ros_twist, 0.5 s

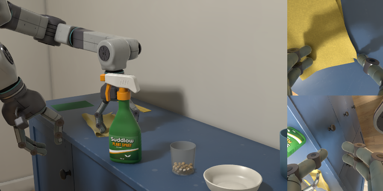R 358 48 877, 27 40 -87, -84 -34 -42, 24, tips 0 -21 145, 12 20 147, -12 20 146. L 435 361 819, 3 0 -100, 100 8 3, 77, tips 0 47 146, 12 -47 147, -12 -46 147. Camera 762 -748 1191, -21 95 -23, 98 21 -2

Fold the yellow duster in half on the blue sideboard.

right_twist: {linear: {x: 0.001, y: 0.000, z: 0.000}, angular: {x: 0.00, y: 0.00, z: 0.00}}
right_gripper: {position: 0.024}
right_thumb: {thumb_x: 0.000, thumb_y: 0.000, thumb_z: 0.000}
right_index: {index_x: 0.000, index_y: 0.000, index_z: 0.000}
right_middle: {middle_x: 0.000, middle_y: 0.000, middle_z: 0.000}
left_twist: {linear: {x: 0.015, y: 0.001, z: -0.001}, angular: {x: 0.00, y: 0.01, z: 0.00}}
left_gripper: {position: 0.016}
left_thumb: {thumb_x: 0.000, thumb_y: -0.066, thumb_z: -0.012}
left_index: {index_x: 0.000, index_y: 0.053, index_z: -0.008}
left_middle: {middle_x: 0.000, middle_y: 0.052, middle_z: -0.008}
